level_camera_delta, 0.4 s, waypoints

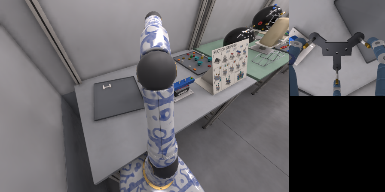R 36 370 546, -1 100 0, -71 -1 70, 136, tips 0 -77 148, 66 37 148, -65 38 148. Base. Head -30 47. Camera 554, 0 73 68, 100 0 0

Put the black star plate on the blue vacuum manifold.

R605491501500448499485t500508502i489494503m508495502 B500500500
